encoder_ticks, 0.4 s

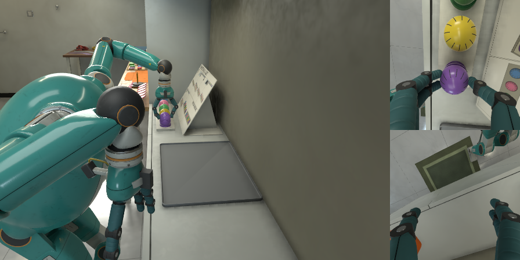R joints -28 81 82 124 -72 115 135, 250 -480 168, 0 0 -100, 36 93 0, 126, tips 0 -75 146, 12 74 147, -12 74 147. L joints 84 121 -66 126 -74 74 30, 353 430 67, -1 0 -100, 100 4 -1, 46, tips 0 31 145, 12 -31 147, -12 -32 147. Torso joints 393. Base. Camera 301 -908 543, 14 91 -38, 99 -14 2
1725,2967,2983,3456,1224,3359,3584,126,0,-75,146,12,74,147,-12,74,147,2999,3422,1301,3478,1209,2890,2389,46,0,31,145,12,-31,147,-12,-32,147,393,0,0,2048

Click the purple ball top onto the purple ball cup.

1725,2968,2983,3456,1224,3359,3585,126,0,-75,146,12,74,147,-12,74,147,2985,3416,1290,3481,1194,2869,2393,31,0,15,141,12,-18,144,-12,-17,144,393,0,0,2048
